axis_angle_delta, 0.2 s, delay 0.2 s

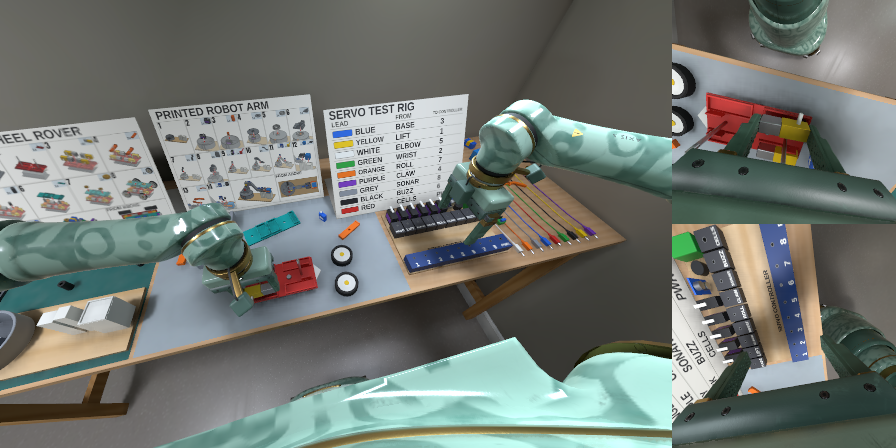R 379 -358 143, 0 0 -100, -100 0 0, 97. L 356 98 69, 0 -7 -100, 0 100 -7, 63. Base. Camera 133 -18 535, 60 -15 -78, -24 -97 0

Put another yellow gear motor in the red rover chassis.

right position: 0.0 0.0 0.0
left position: 0.2 0.3 -1.1; rotation: -0.92 0.40 0.06 0.7; gripper: 5.4
base: 0.0 0.0 0.0
